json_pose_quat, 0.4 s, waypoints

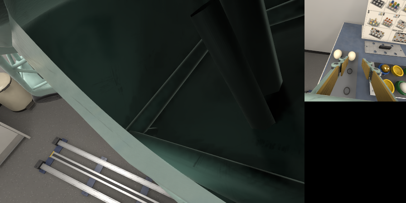R 746 -376 92, -1 -64 -77, -100 1 1, 58. Base. Camera 404 -31 680, 20 -47 -86, -92 -39 0
{"arm": {"position": [0.746, -0.376, 0.092], "rotation": [0.242, 0.664, -0.666, 0.237], "gripper": 0.058}, "base": [0.000, 0.000, 0.000]}

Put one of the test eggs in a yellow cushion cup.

{"arm": {"position": [0.765, -0.395, 0.059], "rotation": [0.239, 0.666, -0.663, 0.243]}}
